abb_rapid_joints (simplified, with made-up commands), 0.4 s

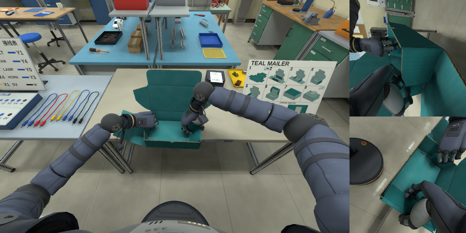R joints 68 27 -79 95 75 -84 -24, 482 -82 59, 0 -47 -88, 0 88 -47, 45, tips 15 17 125, 23 76 125, 6 78 125, -10 40 66, -21 39 60. L joints 17 40 -31 113 53 -48 -72, 537 143 49, 73 -1 -68, 3 100 2, 0, tips 16 -37 106, 19 -50 108, 6 -45 63, -10 -43 56, -22 -42 51. Torso joints 680. Base. Head 2 50. Camera 126 4 586, 64 3 -77, 4 -100 0
T_ROB_R: MoveAbsJ [68.3,27.1,-78.8,95.2,74.5,-84.5,-24.3], v10, fine, tool0;
T_ROB_R: g_MoveTo 45.3;
T_ROB_R: Set_thumb [15.1,16.9,124.5];
T_ROB_R: Set_index [23.4,76.2,125.0];
T_ROB_R: Set_middle [6.4,78.0,125.3];
T_ROB_R: Set_ring [-9.8,40.2,65.8];
T_ROB_R: Set_little [-21.2,39.4,59.9];
T_ROB_L: MoveAbsJ [16.9,39.9,-30.6,113.2,52.9,-47.6,-72.1], v10, fine, tool0;
T_ROB_L: g_MoveTo 0.0;
T_ROB_L: Set_thumb [16.5,-36.7,105.9];
T_ROB_L: Set_index [19.2,-50.3,108.3];
T_ROB_L: Set_middle [6.4,-45.1,62.6];
T_ROB_L: Set_ring [-10.5,-43.1,55.6];
T_ROB_L: Set_little [-22.0,-41.8,50.7];
Set_torso [679.9];
Set_base [0.0,0.0,0.0];
Set_head [2.4,50.5];

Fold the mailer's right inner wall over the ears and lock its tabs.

T_ROB_R: MoveAbsJ [67.2,28.9,-78.4,96.2,74.5,-83.0,-25.2], v30, fine, tool0;
T_ROB_R: g_MoveTo 44.9;
T_ROB_R: Set_thumb [15.1,17.0,124.5];
T_ROB_R: Set_index [23.5,76.1,124.9];
T_ROB_R: Set_middle [6.3,77.0,125.3];
T_ROB_R: Set_ring [-9.9,40.3,65.4];
T_ROB_R: Set_little [-21.7,39.4,59.3];
T_ROB_L: MoveAbsJ [17.1,39.7,-30.9,112.6,52.9,-47.7,-72.3], v10, fine, tool0;
T_ROB_L: g_MoveTo 0.1;
T_ROB_L: Set_thumb [18.5,-57.7,90.9];
T_ROB_L: Set_index [24.4,-31.1,91.7];
T_ROB_L: Set_middle [6.3,-45.2,62.5];
T_ROB_L: Set_ring [-10.7,-43.5,55.3];
T_ROB_L: Set_little [-21.6,-41.8,50.7];
